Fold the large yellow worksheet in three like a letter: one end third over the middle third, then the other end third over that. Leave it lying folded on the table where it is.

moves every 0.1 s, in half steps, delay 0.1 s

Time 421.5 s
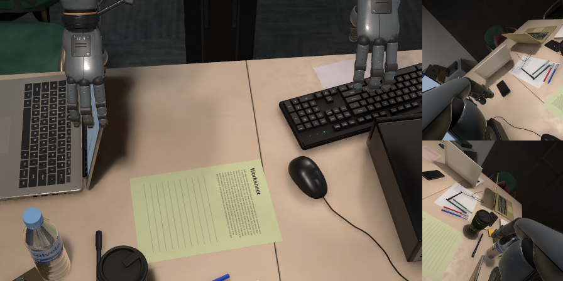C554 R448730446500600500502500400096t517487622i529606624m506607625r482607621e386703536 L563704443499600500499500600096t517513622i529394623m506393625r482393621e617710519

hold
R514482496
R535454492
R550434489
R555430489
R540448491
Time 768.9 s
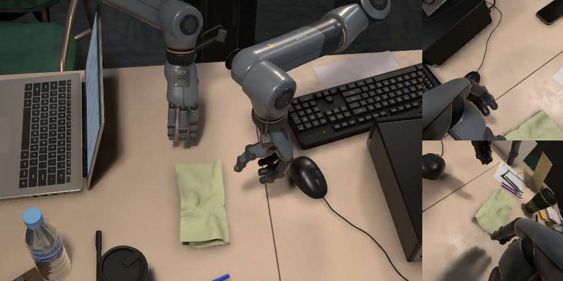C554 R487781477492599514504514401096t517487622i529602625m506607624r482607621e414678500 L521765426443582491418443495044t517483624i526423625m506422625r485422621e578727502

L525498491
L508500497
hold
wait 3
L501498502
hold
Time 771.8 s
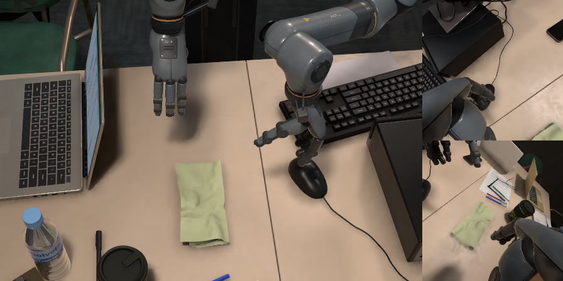C554 R482750470492598521504521402096t517487622i529602625m506607624r482607621e407656514 L533752430443582492418443494088t517506624i528401625m506401625r483401621e591722504

hold
R499498503
hold
R501498502
hold
hold
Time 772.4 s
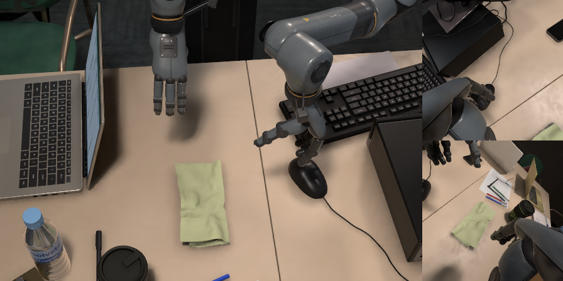C554 R482749470492598521504521402096t517487622i529602625m506607624r482607621e407656514 L533752430443582492418442494088t517506624i528401625m506401625r483401621e591722504

hold
hold
hold
hold
hold
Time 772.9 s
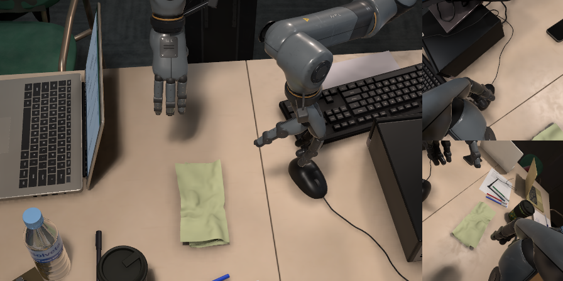C554 R482749470492598521504521402096t517487622i529602625m506607624r482607621e407656514 L533752430443582492418443494088t517506624i528401625m506401625r483401621e591722504

done
